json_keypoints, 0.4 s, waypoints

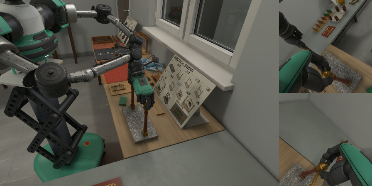R 592 -106 221, 0 0 -100, 55 -83 0, 15, tips 13 32 123, 25 63 125, 5 62 125, -10 43 56, -22 42 51. L 489 89 220, 0 -2 -100, -10 99 -2, 14, tips 18 -33 124, 24 -59 125, 5 -63 125, -10 -43 56, -22 -42 51. Base. Camera 643 -688 697, -12 81 -58, 99 15 1
{"right": {"points": [591.2, -106.1, 341.2, 582.0, -91.7, 221.1, 601.5, -121.1, 221.3], "thumb": [13.4, 32.2, 123.5], "index": [25.1, 62.5, 125.4], "middle": [5.0, 62.4, 125.5], "ring": [-9.9, 42.7, 56.0], "little": [-21.8, 41.9, 50.9]}, "left": {"points": [488.6, 90.5, 340.4, 487.0, 105.3, 220.2, 490.3, 71.8, 220.7], "thumb": [18.0, -32.7, 124.0], "index": [24.1, -59.4, 124.8], "middle": [4.8, -63.2, 124.8], "ring": [-10.4, -42.6, 55.9], "little": [-21.9, -41.9, 50.7]}, "base": [0.0, 0.0, 0.000]}

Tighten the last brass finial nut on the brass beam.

{"right": {"points": [591.1, -106.3, 340.7, 579.8, -89.1, 220.6, 602.6, -123.8, 220.7], "thumb": [12.9, 29.5, 123.4], "index": [24.0, 66.5, 125.5], "middle": [5.0, 65.8, 125.6], "ring": [-10.5, 42.9, 55.8], "little": [-21.1, 41.1, 51.6]}, "left": {"points": [489.4, 89.9, 339.9, 487.3, 108.5, 219.7, 491.1, 68.3, 220.2], "thumb": [16.9, -29.9, 124.4], "index": [24.3, -63.6, 124.9], "middle": [4.9, -67.7, 125.1], "ring": [-10.5, -42.2, 56.1], "little": [-21.4, -41.6, 50.9]}, "base": [0.1, -0.1, 0.000]}
